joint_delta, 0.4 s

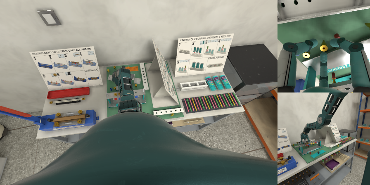R joints -3 31 51 27 -50 135, 594 65 51, 0 0 -100, -81 -59 0, 34, tips 0 -25 153, 22 13 152, -22 13 153. Torso joints 798. Base. Head -7 62. Camera 94 -8 874, 47 -6 -88, -12 -99 0

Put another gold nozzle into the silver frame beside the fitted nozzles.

R500499502500499500487t500509500i495497500m507496500
